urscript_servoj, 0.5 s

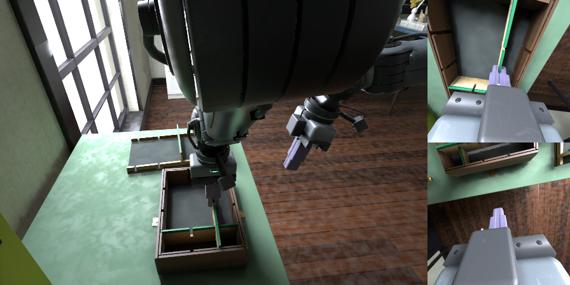R joints -8 22 -65 102 -18 -64 -6, 125 29 148, 0 26 -97, 100 0 0, 0. L joints -42 -5 -3 97 10 -55 -9, 117 210 64, 0 0 -100, 0 -100 0, 4. Torso joints 693. Camera -300 254 518, 82 -9 -57, -11 -99 0
servoj([-0.1373, 0.3869, -1.1299, 1.7780, -0.3174, -1.1123, -0.1017]) # right
rq_move(255) # right
servoj([-0.7260, -0.0839, -0.0567, 1.6913, 0.1768, -0.9625, -0.1569]) # left
rq_move(243) # left
set_torso([0.693])

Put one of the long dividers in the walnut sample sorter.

servoj([-0.7020, -0.0866, -0.0485, 1.6414, 0.1649, -0.9373, -0.1505]) # left
rq_move(255) # left
